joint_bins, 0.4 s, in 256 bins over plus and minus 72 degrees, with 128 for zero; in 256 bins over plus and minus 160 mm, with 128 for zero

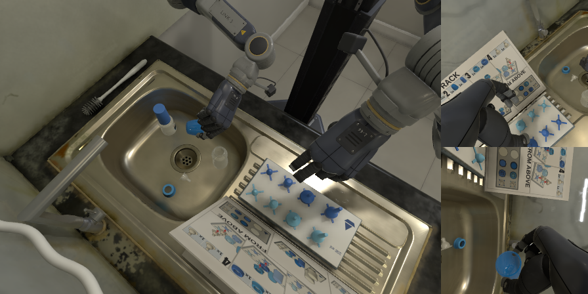R joints 21 75 -100 100 10 -82 35, 562 -66 273, 53 -55 -65, 76 64 9, 26, tips 15 18 124, 15 73 125, 6 45 63, -10 42 56, -22 42 51. L joints 42 68 -45 100 56 -103 30, 516 202 402, -8 -12 -99, -99 12 7, 54, tips 15 -13 124, 24 -82 125, 7 -82 125, -10 -40 66, -21 -39 60. Torso joints 637. Base. Camera 748 197 835, -28 -30 -91, -66 75 -4

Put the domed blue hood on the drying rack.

118 132 117 131 115 119 125 29 128 128 128 128 128 128 128 128 128 128 128 128 128 128 128 124 129 131 124 133 128 128 148 128 128 128 128 128 128 128 128 128 128 128 128 128 128 128 128 128 128 128
